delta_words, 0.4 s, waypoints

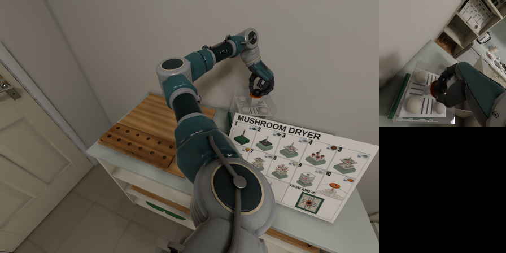R 305 360 580, 0 100 0, 93 0 -36, 29, tips 16 25 124, 24 68 126, 6 69 125, -10 42 56, -22 41 51. Base. Head -68 45. Camera 613, 0 71 70, 100 0 0

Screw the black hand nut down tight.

R up 1 cw 6 open 5t501497500i500503500m500503500r500500500l501499501 B500500500
